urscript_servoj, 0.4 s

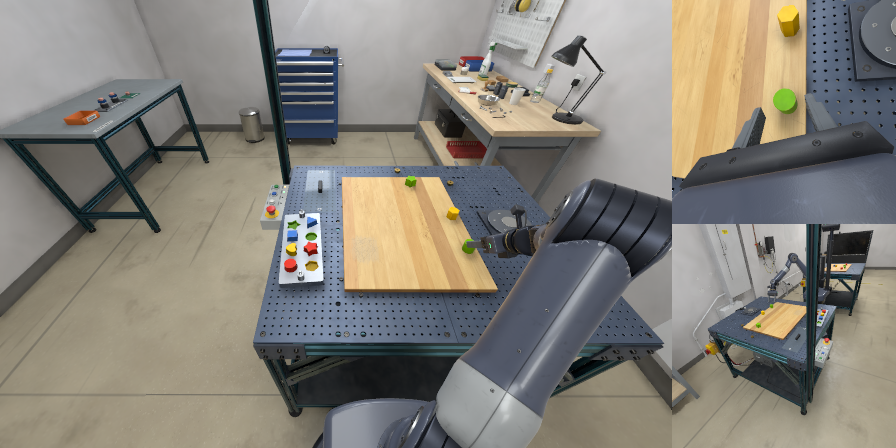R joints 42 49 77 57 43 83, 586 -304 88, 66 17 -73, 26 -97 0, 60. Torso joints 480. Base. Head 0 43. Camera 24 152 691, 73 0 -68, 0 -100 0
servoj([0.7344, 0.8624, 1.3388, 0.9927, 0.7497, 1.4554])
rq_move(117)
set_torso([0.480])
set_base([0.000, 0.000, 0.0000])
set_head([0.0012, 0.7495])

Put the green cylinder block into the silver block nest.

servoj([0.7046, 0.9465, 1.2853, 1.0385, 0.7252, 1.4236])
